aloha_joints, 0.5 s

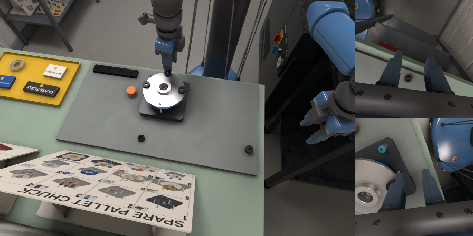R joints -15 -5 113 -1 -108 -69, 386 -134 100, 0 -1 -100, -99 11 0, 31. L joints 11 18 90 0 -108 -81, 532 302 130, 0 0 -100, 94 34 0, 41. Torso joints 811. Base. Camera 853 40 659, -44 -14 -89, -29 96 -1
[0.190, 0.315, 1.563, 0.000, -1.877, -1.409, 0.43, -0.266, -0.087, 1.970, -0.009, -1.885, -1.200, 0.33, 0.811, 0.000, 0.000, 0.000]

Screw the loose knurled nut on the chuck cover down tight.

[0.190, 0.322, 1.547, 0.001, -1.871, -1.408, 0.43, -0.326, -0.024, 1.901, -0.003, -1.878, -1.143, 0.34, 0.811, 0.001, 0.000, 0.000]
